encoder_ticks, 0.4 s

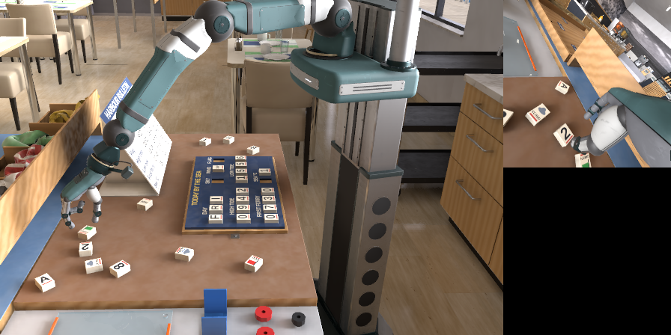R joints -11 83 57 3 -2, 753 153 893, 1 -2 -100, 97 22 0, 25, tips 15 19 124, 15 75 125, 6 43 74. Torso joints 863. Base. Camera 635 1239 1540, -25 -86 -44, -96 27 2
1919,2993,2700,2077,2025,25,15,19,124,15,75,125,6,43,74,863,0,0,2048

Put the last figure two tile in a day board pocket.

1919,2988,2706,2075,2025,25,15,19,124,15,75,125,6,43,74,824,0,0,2048
